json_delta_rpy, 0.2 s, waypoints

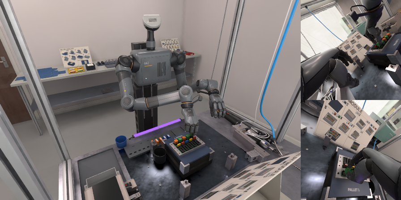R 601 0 137, 0 0 -100, 96 -29 0, 2, tips 16 33 123, 24 58 124, 6 45 64, -14 42 56. L 549 205 163, 42 -20 -88, -81 35 -47, 55, tips 17 -11 124, 27 -82 125, 6 -83 125, -16 -84 121. Base. Camera 1126 -445 692, -82 33 -47, 38 92 -3

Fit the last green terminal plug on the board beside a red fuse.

{"right": {"position": {"x": -0.3, "y": -0.4, "z": -0.6}, "rotation": {"roll": 0.0, "pitch": 0.0, "yaw": -0.5}, "grip": 0.00, "thumb": {"thumb_x": 4.8, "thumb_y": 16.3, "thumb_z": -5.2}, "index": {"index_x": -1.0, "index_y": -16.1, "index_z": -7.1}, "middle": {"middle_x": 0.0, "middle_y": -0.8, "middle_z": 0.6}, "ring": {"ring_x": 0.1, "ring_y": 0.0, "ring_z": -0.1}}, "left": {"position": {"x": -0.1, "y": 0.0, "z": -0.1}, "grip": 0.58, "thumb": {"thumb_x": 0.1, "thumb_y": 0.3, "thumb_z": 0.0}, "index": {"index_x": -0.2, "index_y": -0.9, "index_z": 0.0}, "middle": {"middle_x": 0.0, "middle_y": 0.3, "middle_z": 0.0}, "ring": {"ring_x": -0.5, "ring_y": -0.4, "ring_z": 0.0}}}
